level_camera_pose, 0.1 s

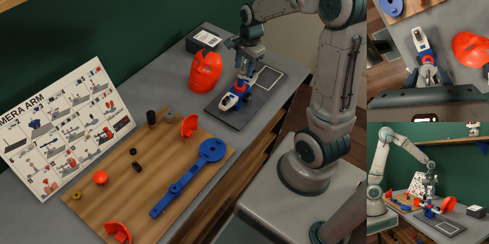R 217 748 845, 0 100 0, -58 0 81, 49. Base. Camera 946, 0 78 63, 100 0 0
R554687461500600500442500581049 B500500500

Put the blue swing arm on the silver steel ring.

R554685461
